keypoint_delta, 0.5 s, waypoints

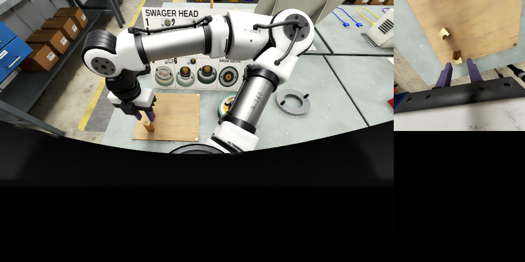R -180 386 251, 0 100 0, 99 0 -13, 35. Base. Head 0 63. Camera 484, 0 89 45, 100 0 0

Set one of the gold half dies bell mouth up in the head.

R493532498505500500496500501 B500500500
